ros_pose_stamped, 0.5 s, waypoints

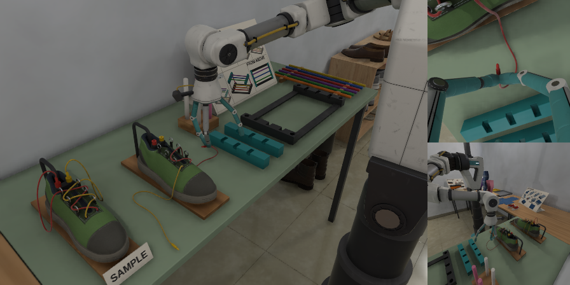R 498 -161 885, -2 -3 -100, 54 -84 2, 65, tips 0 -4 199, 5 3 199, -92 53 195. Camera -10 487 1419, 51 -67 -54, -80 -61 1
pose: {position: {x: 0.4977, y: -0.1612, z: 0.8848}, orientation: {x: 0.960, y: 0.279, z: -0.013, w: 0.013}}
gripper: {position: 0.0646}
thumb: {thumb_x: 0.0000, thumb_y: -0.0040, thumb_z: 0.1986}
index: {index_x: 0.0049, index_y: 0.0027, index_z: 0.1990}
middle: {middle_x: -0.0923, middle_y: 0.0533, middle_z: 0.1953}

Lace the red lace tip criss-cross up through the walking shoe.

pose: {position: {x: 0.5181, y: -0.1575, z: 0.9586}, orientation: {x: 0.941, y: 0.330, z: -0.035, w: 0.063}}
gripper: {position: 0.0640}
thumb: {thumb_x: 0.0000, thumb_y: 0.0019, thumb_z: 0.1967}
index: {index_x: -0.0016, index_y: -0.0063, index_z: 0.1951}
middle: {middle_x: -0.0928, middle_y: 0.0534, middle_z: 0.1951}
